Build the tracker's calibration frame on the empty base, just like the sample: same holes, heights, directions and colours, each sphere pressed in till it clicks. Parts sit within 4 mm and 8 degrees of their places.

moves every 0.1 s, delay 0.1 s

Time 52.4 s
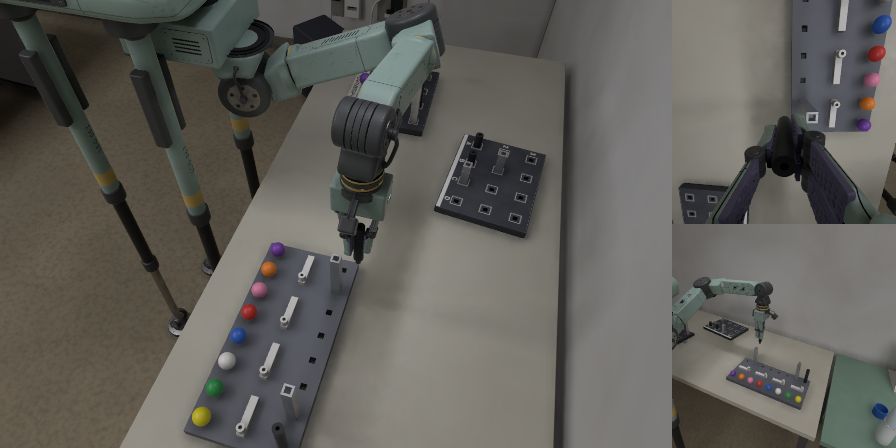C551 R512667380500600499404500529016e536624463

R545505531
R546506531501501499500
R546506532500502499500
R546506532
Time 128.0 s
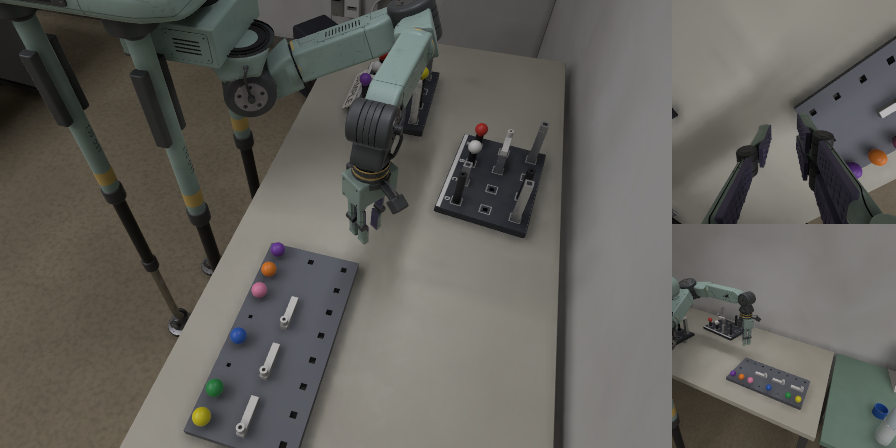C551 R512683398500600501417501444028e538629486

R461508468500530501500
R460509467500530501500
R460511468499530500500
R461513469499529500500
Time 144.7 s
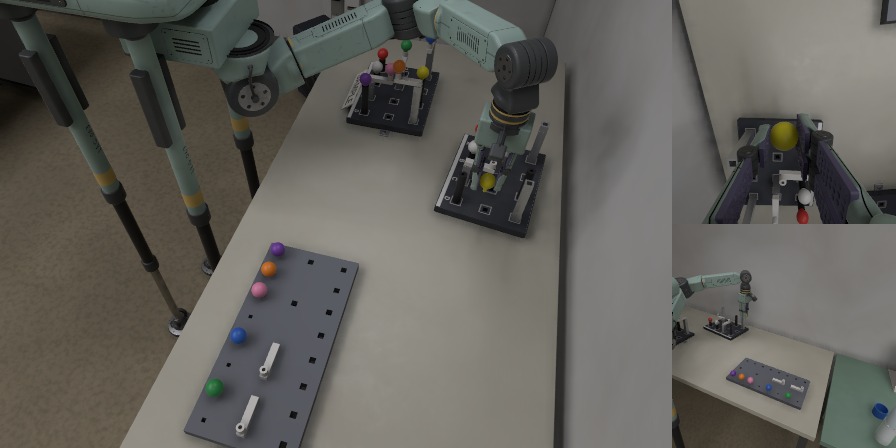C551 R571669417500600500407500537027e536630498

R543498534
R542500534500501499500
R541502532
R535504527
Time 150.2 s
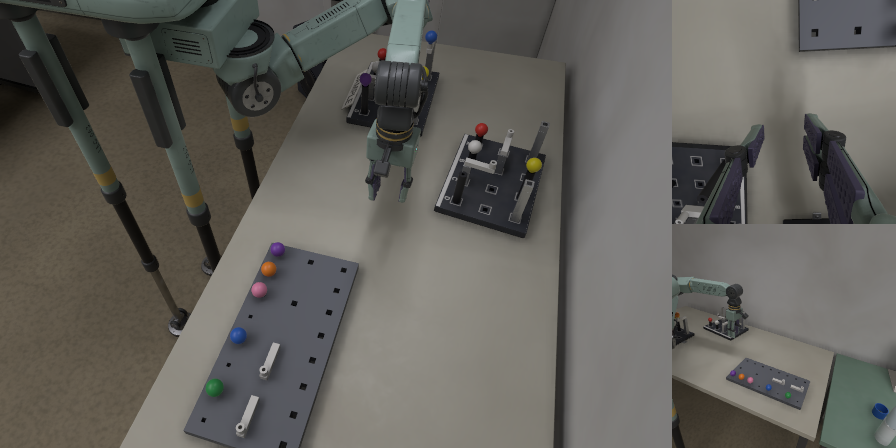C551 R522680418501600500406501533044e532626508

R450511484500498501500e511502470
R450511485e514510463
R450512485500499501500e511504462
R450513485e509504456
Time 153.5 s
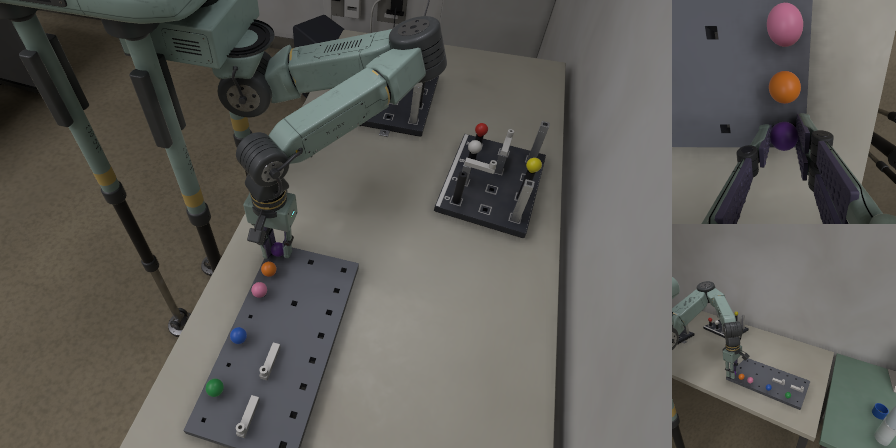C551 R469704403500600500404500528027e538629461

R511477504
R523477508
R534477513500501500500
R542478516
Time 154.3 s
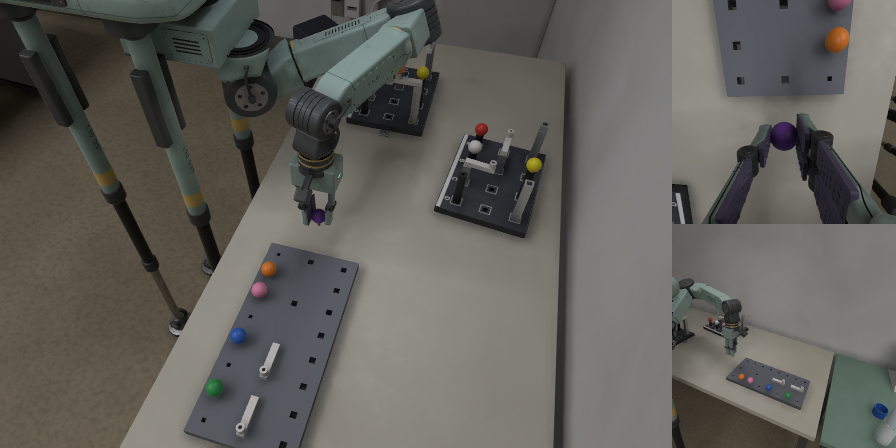C551 R493686412499600500405499531027e538630491

R550484519500502499500
R550485519
R548486518501502499500e487492529
R550486519e486488525
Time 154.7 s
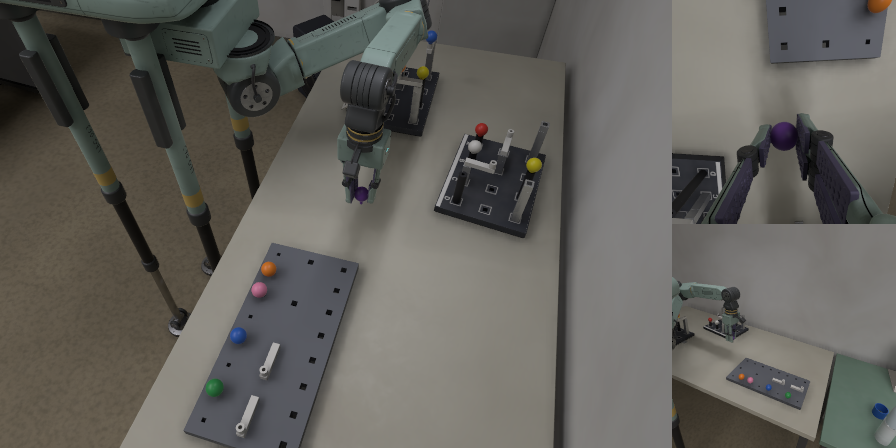C551 R514679420500600499406500533027e535636506

R550486519501502499500e488491521
R550487518e487486517
R550488518500501500500e489487513
R550488519500502499500
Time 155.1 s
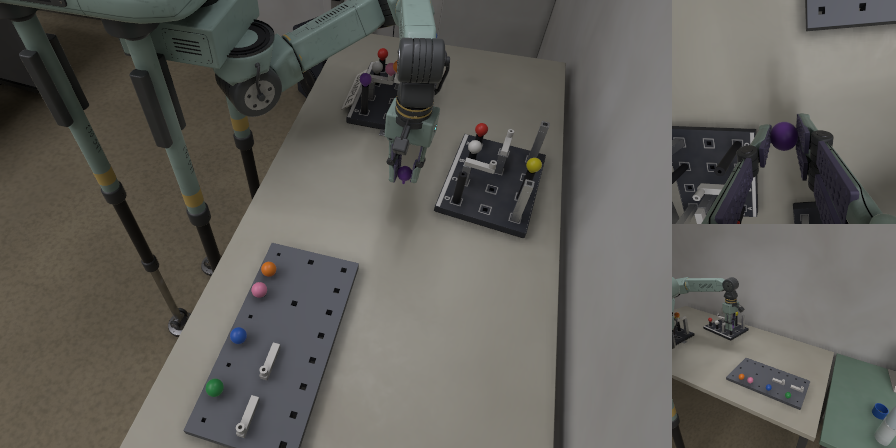C551 R536673428500600500407500536027e530630516

R549491518500502499500
R547495517
R540500515500501499500
R530505511
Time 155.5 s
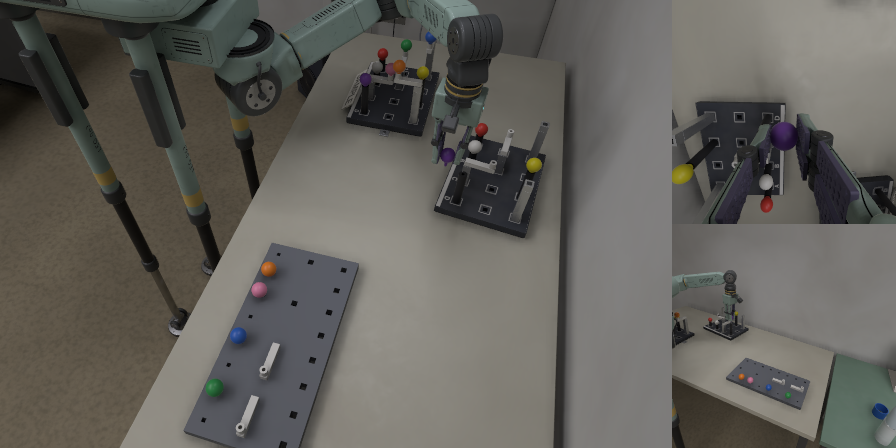C551 R557669435499600500407499538027e529630518

R518512506501501499500
R507516502e499501502
R502511500e497497503
hold
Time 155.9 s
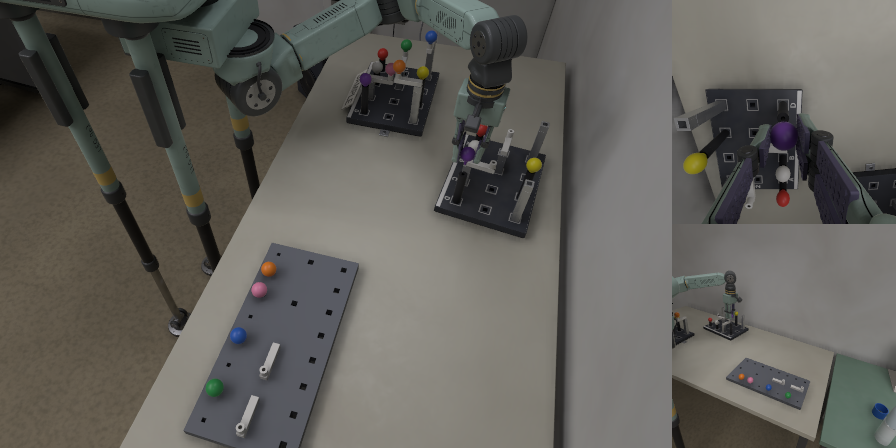C551 R566673439500600500408500539027e529632519

R500500499
hold
hold
hold
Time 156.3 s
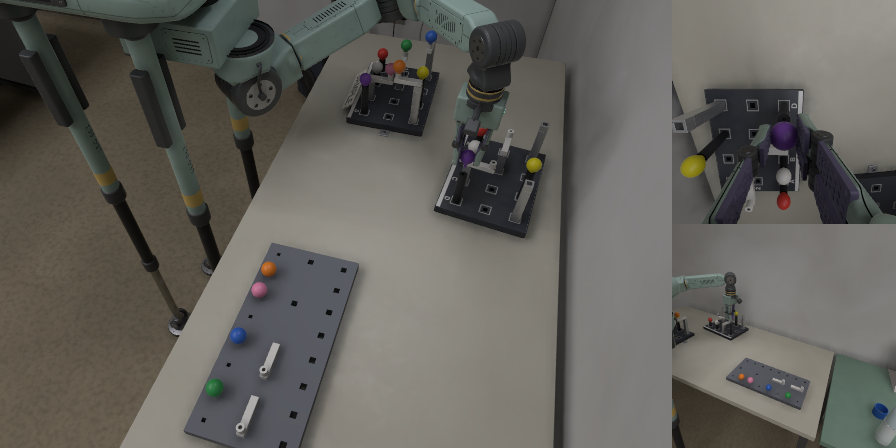C551 R566674439500600500408500539027e529632519

R500506500
R500512500
R500512500
R500508500
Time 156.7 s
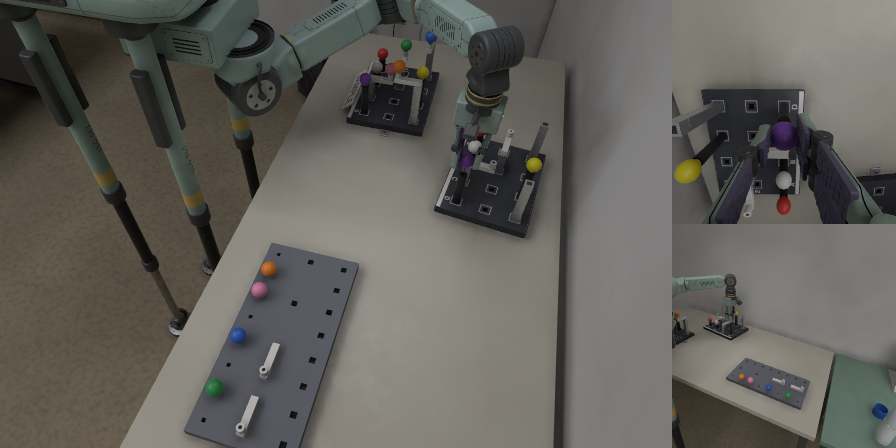C551 R566677439500600500408500539027e529633519

R500508500
R500508500
R500505500
hold
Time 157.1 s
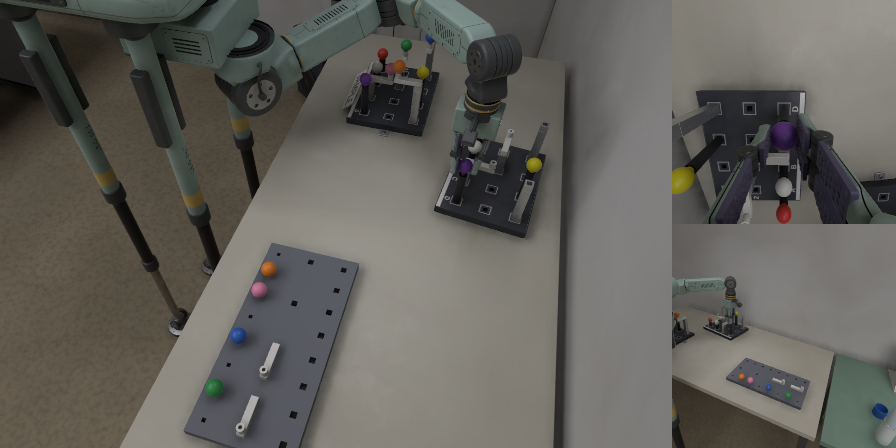C551 R566681439500600500408500539027e529635520

hold
R500502500
R500505500
R500507500
R500507500
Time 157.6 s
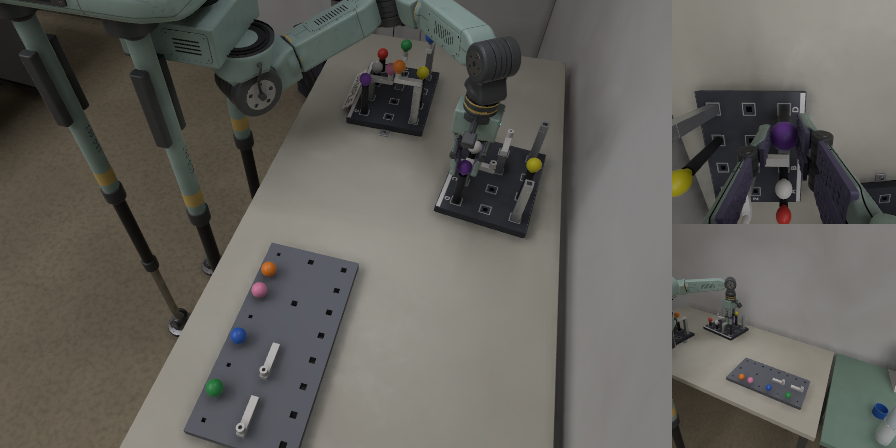C551 R566682439500600500408500539027e529635520

hold
hold
R500502500
R500501500500500500517
R500500500
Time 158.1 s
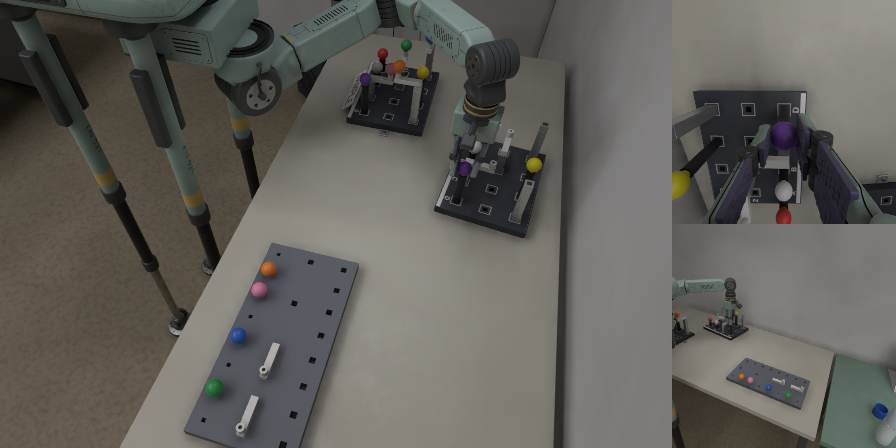C551 R566682439500600500408500539027e529636520

hold
hold
hold
hold
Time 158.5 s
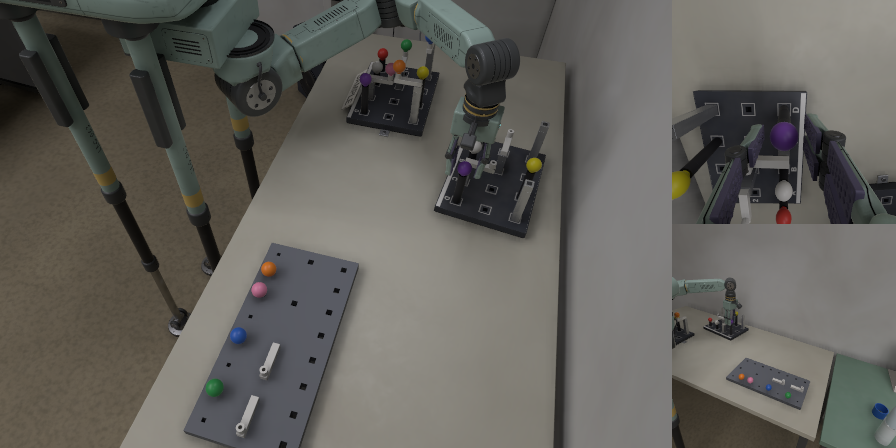C551 R566682439500600500408500539044e529636520

R500498500
R499490499
R498482498
R492477492
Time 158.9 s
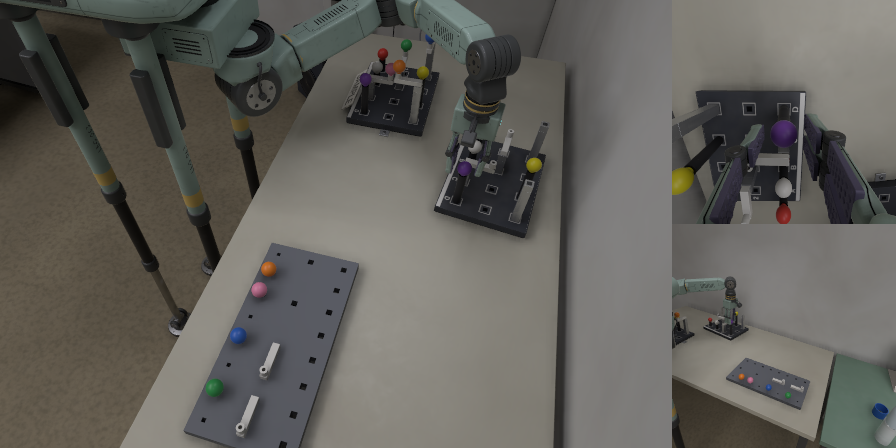C551 R565680438500600500408500539044e529635520

R484478484500499500484
R474485474
R466494467500499500500
R463503463500499500500
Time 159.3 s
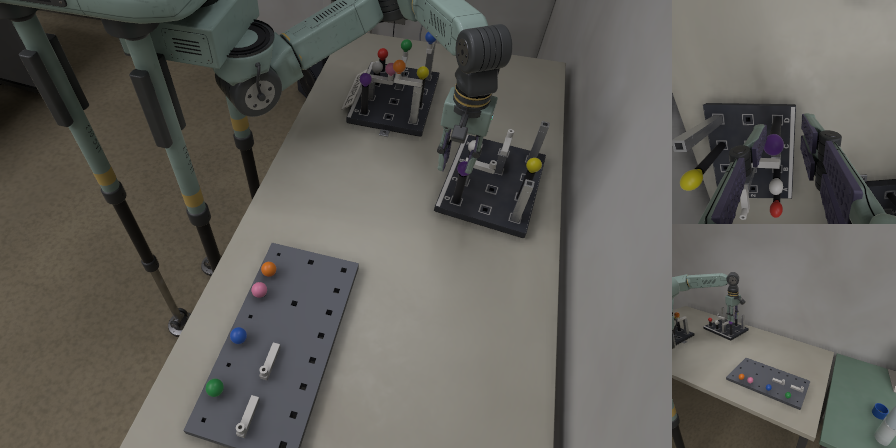C551 R557672430501600500408500538035e530629516

R462507463500499501500
R461509463500498501500
R460509461
R461508462499499500500
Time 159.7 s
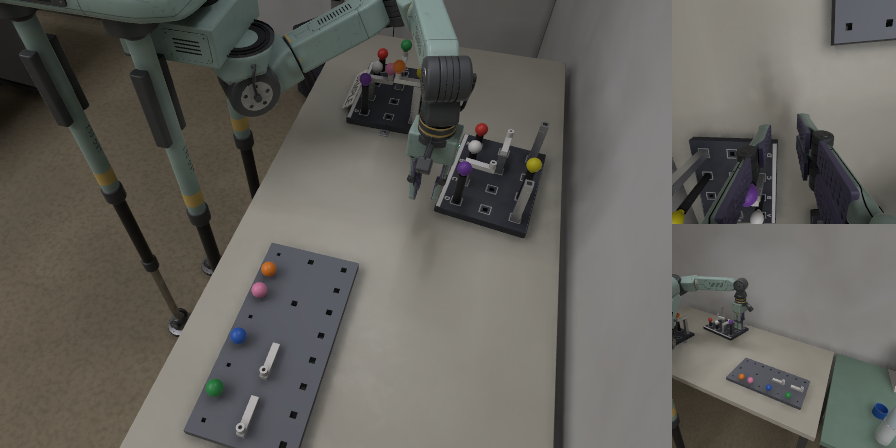C551 R540675414500600501407500536028e533626505

R461508462499499500500
R461509461
R462509462500499501500e508504458
R461509461499498501500e509513454
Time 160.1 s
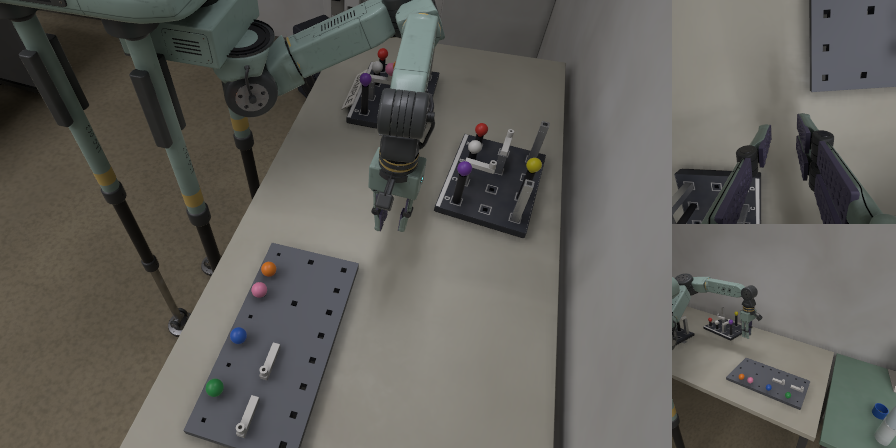C551 R525678400501600500406500535028e536623489

R462509462499498500500e505509454
R461509463e499501454
R462509463499499500500e495498454
R461510462e492500452
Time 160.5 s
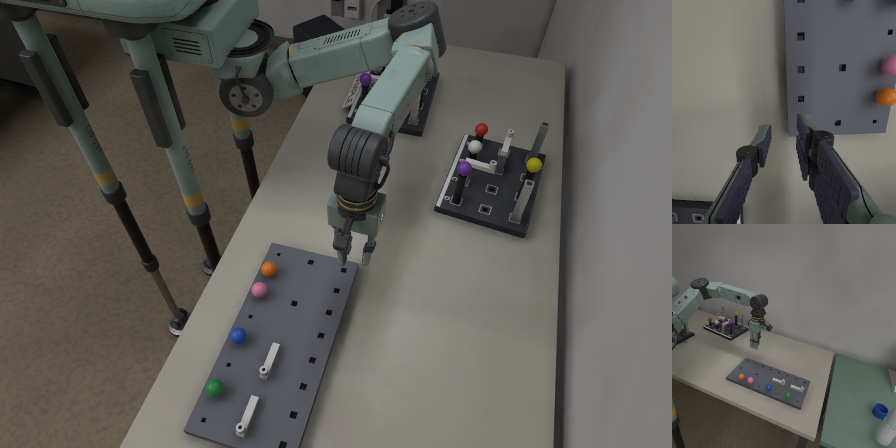C551 R506683381500600500405500532028e538626468

R462510463500498500500
R461511462
R462512462499499500500
R463514463499499501500
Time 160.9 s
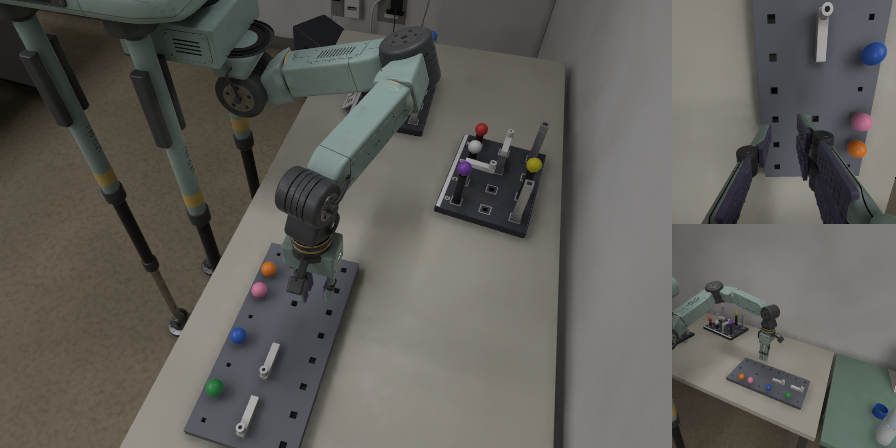C551 R489687365501600501405500530028e532626447

R464515464499499501500
R468517468499499500500
R474518475
R485519485499499500500
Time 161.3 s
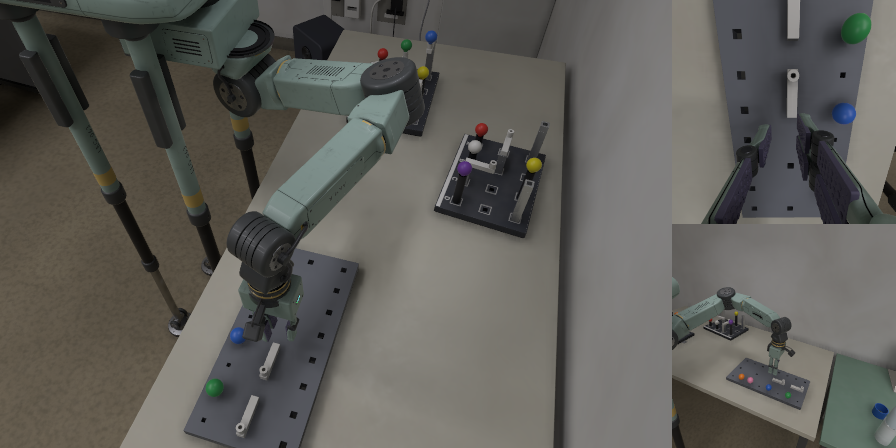C551 R474694351500600501404500529028e524629428

R494519493
R499513498
hold
hold
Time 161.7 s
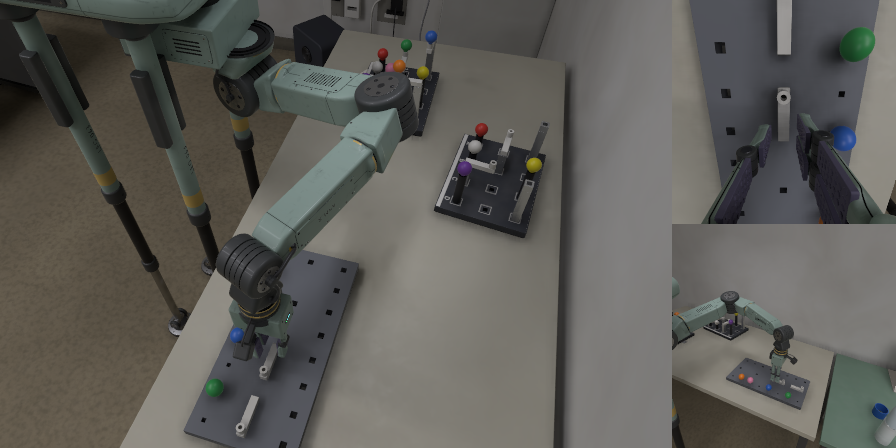C551 R471701348500600500404500528028e521632422

hold
R501506500
R501512501
R500513501
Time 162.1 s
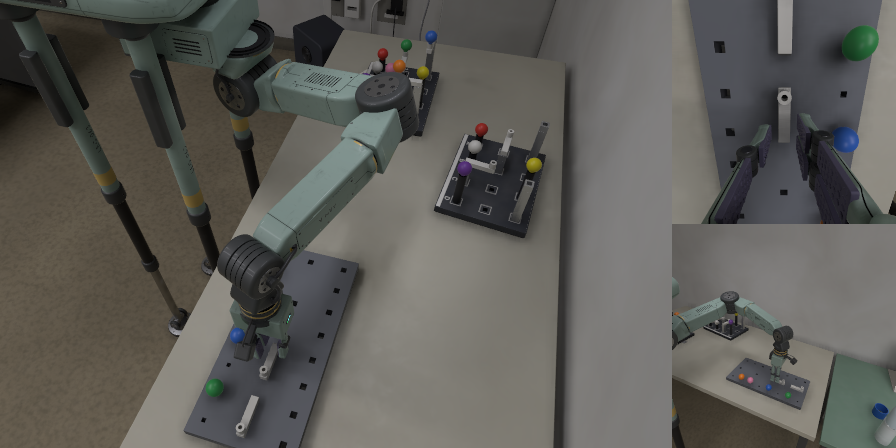C551 R471702348500600500404500528028e521633423

R500509500
hold
R500501500
R500500500500500500472
